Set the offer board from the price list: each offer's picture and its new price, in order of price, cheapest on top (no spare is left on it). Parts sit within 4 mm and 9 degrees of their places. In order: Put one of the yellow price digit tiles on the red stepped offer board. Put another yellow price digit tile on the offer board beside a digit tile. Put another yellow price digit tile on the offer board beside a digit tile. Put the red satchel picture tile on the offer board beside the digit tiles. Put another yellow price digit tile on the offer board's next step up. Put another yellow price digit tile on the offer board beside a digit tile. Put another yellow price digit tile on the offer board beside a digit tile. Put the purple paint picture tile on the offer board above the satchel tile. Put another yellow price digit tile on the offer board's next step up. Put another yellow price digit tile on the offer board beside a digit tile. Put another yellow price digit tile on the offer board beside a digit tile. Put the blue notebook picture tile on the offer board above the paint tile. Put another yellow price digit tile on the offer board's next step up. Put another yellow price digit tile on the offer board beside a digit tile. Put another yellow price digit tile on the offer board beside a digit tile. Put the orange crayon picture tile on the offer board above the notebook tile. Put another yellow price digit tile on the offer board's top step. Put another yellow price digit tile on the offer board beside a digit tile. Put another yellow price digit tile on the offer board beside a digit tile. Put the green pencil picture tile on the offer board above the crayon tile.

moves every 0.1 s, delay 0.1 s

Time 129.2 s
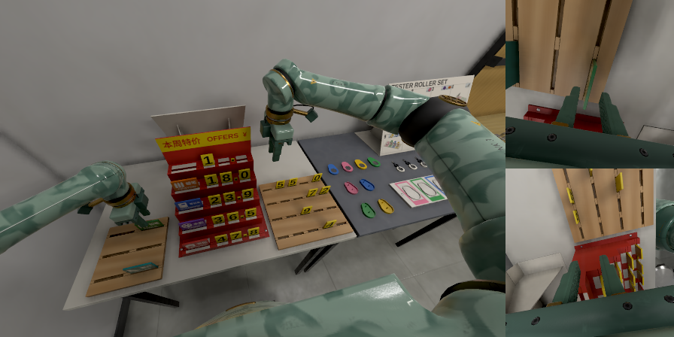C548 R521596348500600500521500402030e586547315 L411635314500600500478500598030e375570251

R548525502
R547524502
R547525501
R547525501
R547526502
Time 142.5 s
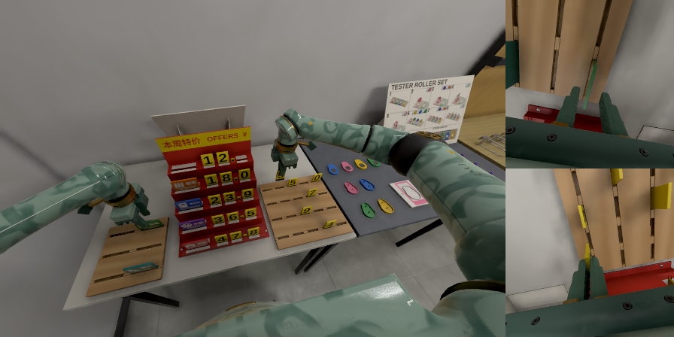C548 R526620357500600501522501402004e585559314 L411635314500600500478500598030e375570251

R481446495
R478448494
R475450494
R471452494
R467455494
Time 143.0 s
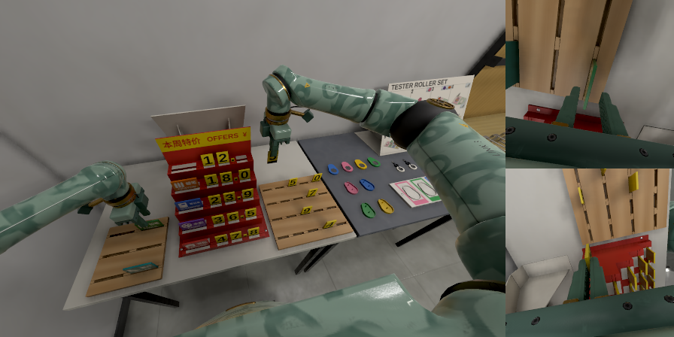C548 R513593354500600500522500402004e576544319 L411635314500600500478500598030e375570251

R462465494
R459476495
R460493495500501500500
R466507496
R479514498
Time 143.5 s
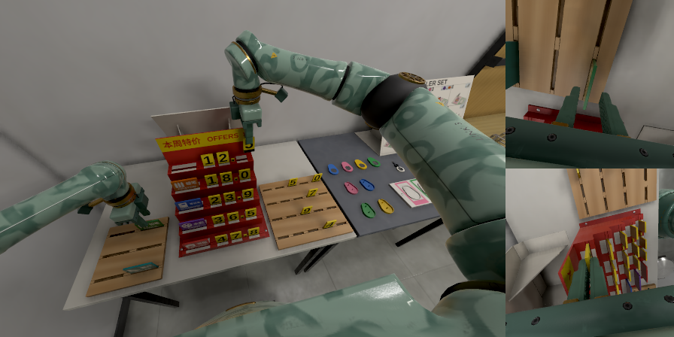C548 R493584351501600500521500402004e558538321 L411635314500600500478500598030e375570251

R491513499
R498508499
hold
hold
hold
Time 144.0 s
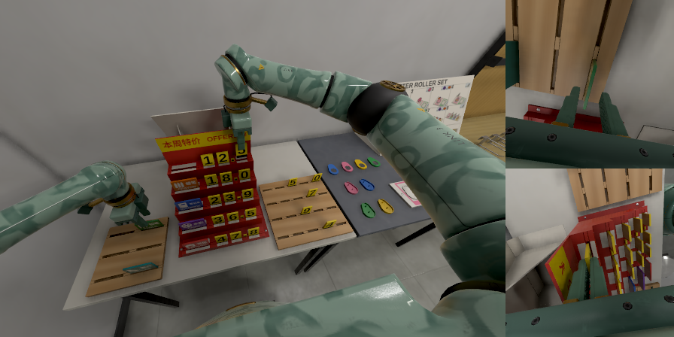C548 R490588351500600500521500402004e556541321 L411635314500600500478500598030e375570251

R500503500 L499506499500501500500
R499507500500499500500 L499513498
R499510499 L499516498
R500510499 L500514499
R501509499 L500509500
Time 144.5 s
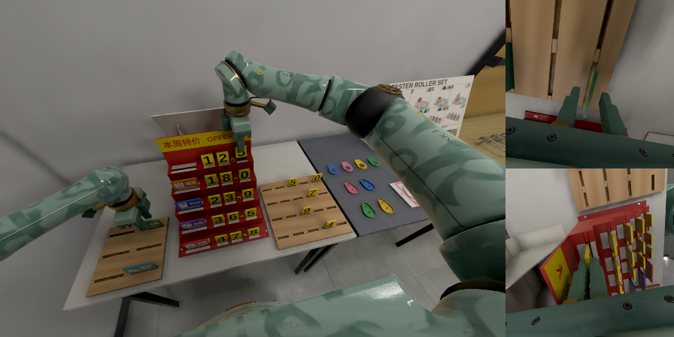C548 R490592351500600500522500402004e556543321 L410641313500600500479500598030e376572250

R500506499 L500504500
R500503500 L500501499
L500500499
hold
hold
R500500499500500500515 L500500500500500500470
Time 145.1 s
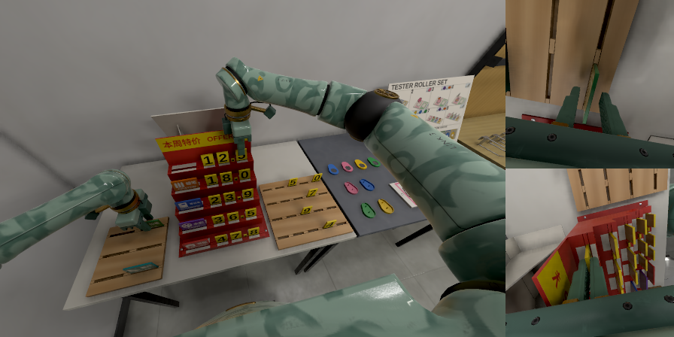C548 R490593351500600500522500402004e556544321 L410642313500600500479500598030e376573250

R500500499500500500509
hold
hold
R501499500 L501498499
R501496500 L501494499
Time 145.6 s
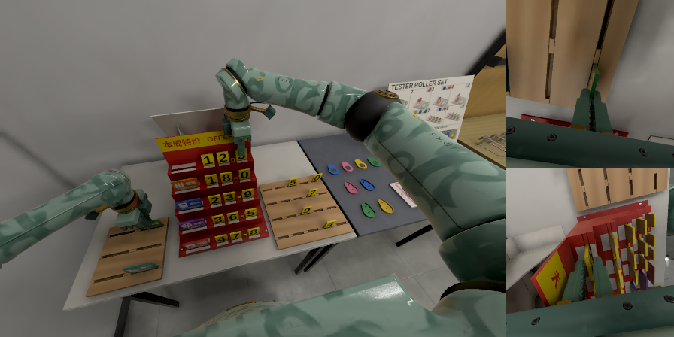C548 R490594351500600500522500402013e556544321 L410642313500600500479500598004e376573250

R500493499 L500488500
R500488499 L500478500
R500484499 L502467501
R503480499 L506458503
R508476499 L510452506
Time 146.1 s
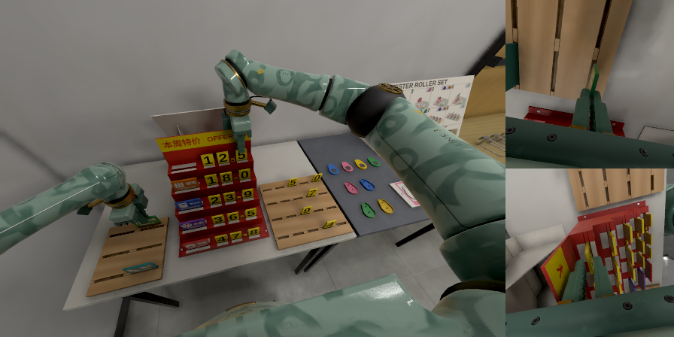C548 R490589351500600500522500402013e556541321 L411633314500600501479500598004e375569250

R516474497 L513450509
R523476495 L516450511
R529479493 L519451512
R533483493 L521453514
R536488492 L523455517500499499500
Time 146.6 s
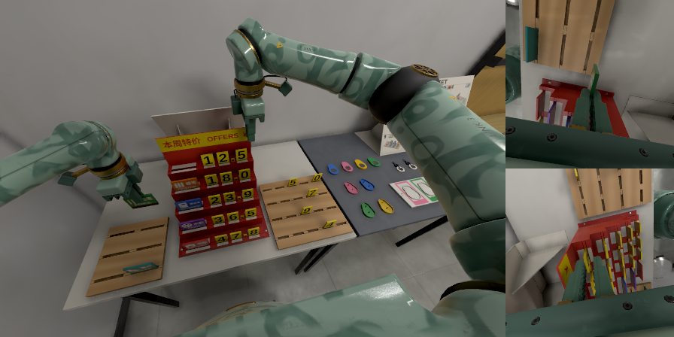C548 R499577349500600500522500402013e565534320 L418607318500600500479500598004e375557259

R537493492500500500540 L524458519
R537498492500500500540e534503492 L527461521500500500500
R536504492499500500540e533509491 L531465524
R532512493499500499540e528509491 L533476527
R527516494499500499540e524509491 L534487528
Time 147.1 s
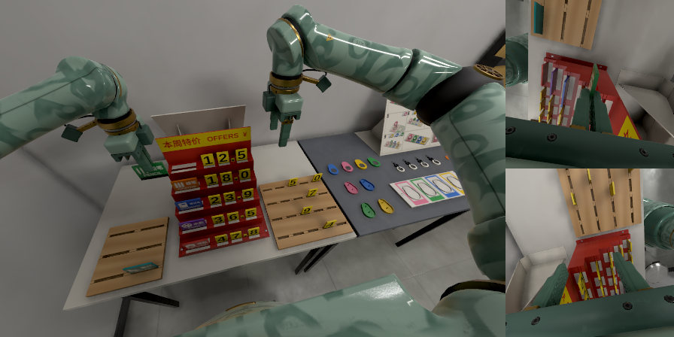C548 R519574345499600501522501402070e584534316 L432585329500600500479500598004e386543274

R519517495 L529502524
R512517496 L523514519
R505512498 L514517511
R502507499 L506514505
R500503499 L501508501
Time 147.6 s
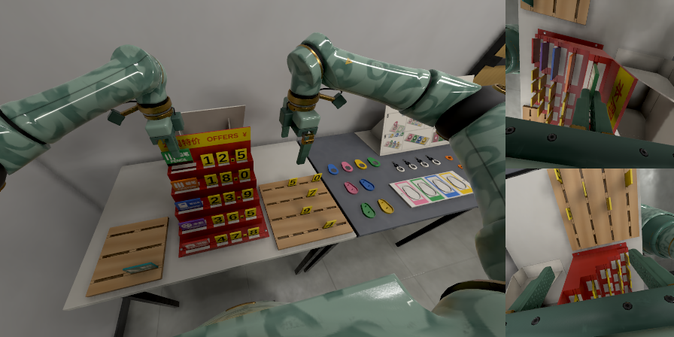C548 R528582343500600500522500402110e593539313 L445586340500600499479501598004e400543285

R500501499
hold
hold
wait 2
L499500499
hold
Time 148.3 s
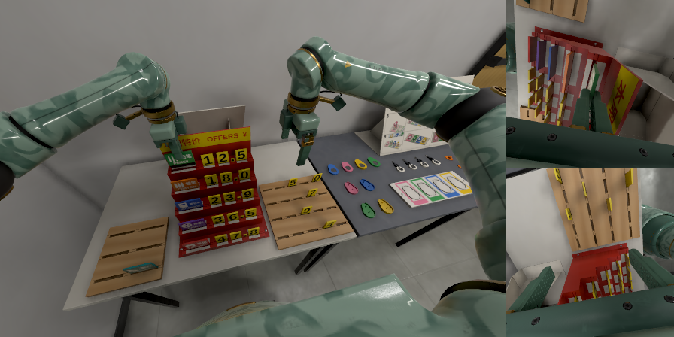C548 R528583343500600500522500402110e593540313 L446588341500600500479500598004e400545285

hold
hold
L500504499
L500508499
L500510500
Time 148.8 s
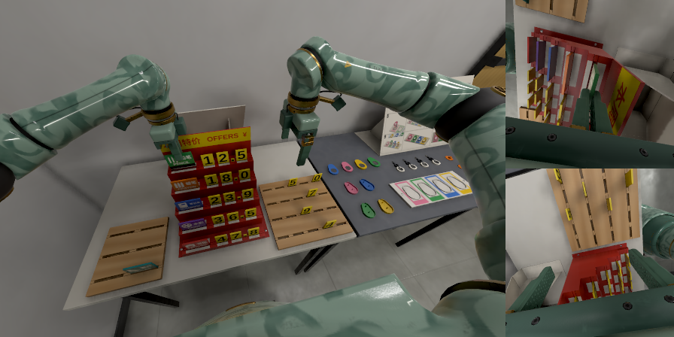C548 R528583343500600500522500402110e593540313 L445590341500600500479500598004e400546285

L500510500
L500509500
L500507499
hold
hold
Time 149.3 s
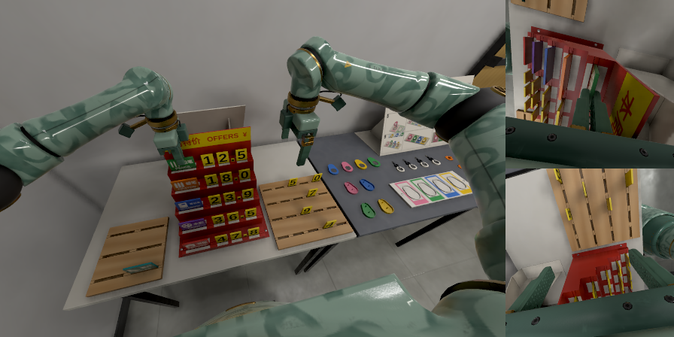C548 R528583343500600500522500402110e593540313 L445594341500600500479500598004e400549284

L500501499500500500515
L500501499500500500509
hold
hold
L500498500
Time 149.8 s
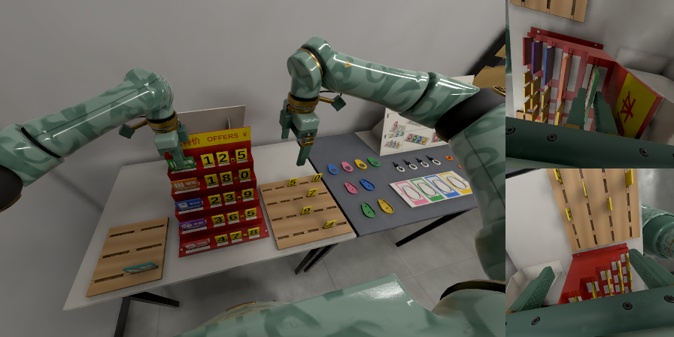C548 R528583343500600500522500402110e593540313 L445595341500600500479500598013e400549284

L500494500
L500487499
L498478498
L494470495
L483466487
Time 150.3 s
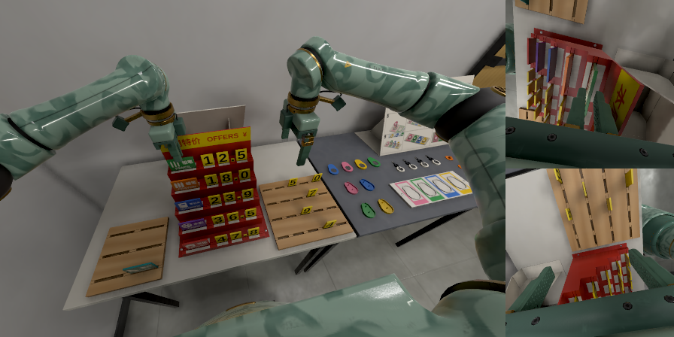C548 R528583343500600500522500402110e593540313 L444586340500600500479500598013e399543284

L472468479
L463474473e467487474
L457482469499499499540e464493468
L455494468499499500540e464500464
L456505468499500500540
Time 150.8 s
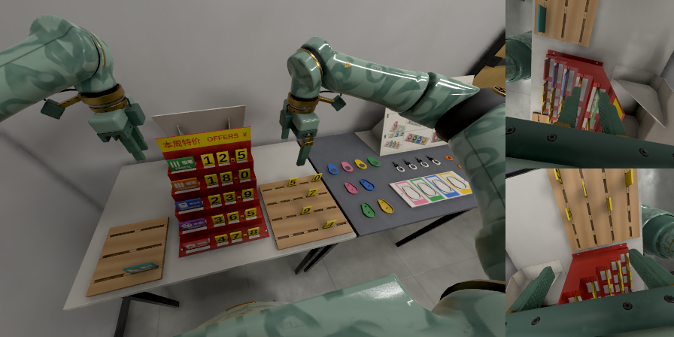C548 R528583343500600500522500402110e593540313 L427574328501600501478499598042e385537273

L464517473499500500540
L472523479499500500540
L483522487499500501516
L493516494
hold
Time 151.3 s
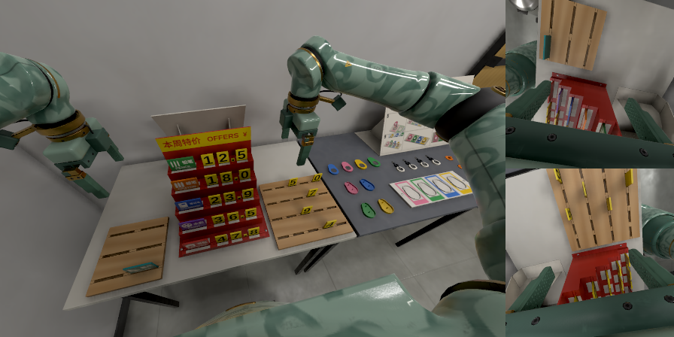C548 R528583343500600500522500402110e593540313 L412583317500600500478500598109e373543258

L500502500
hold
hold
hold
hold
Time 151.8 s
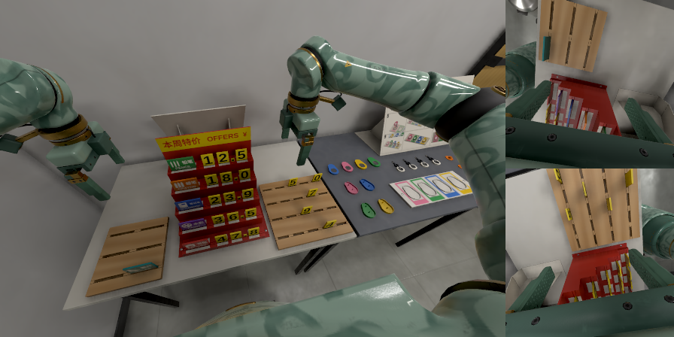C548 R528583343500600500522500402110e593540313 L412585317500600500478500598109e373544257

hold
hold
hold
hold
hold
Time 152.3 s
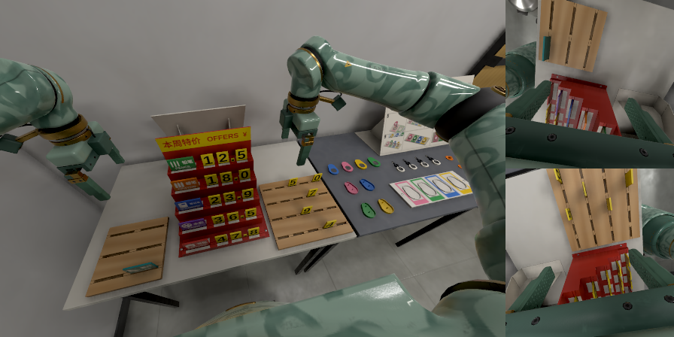C548 R528583343500600500522500402110e593540313 L412585317500600500478500598109e373544257

done
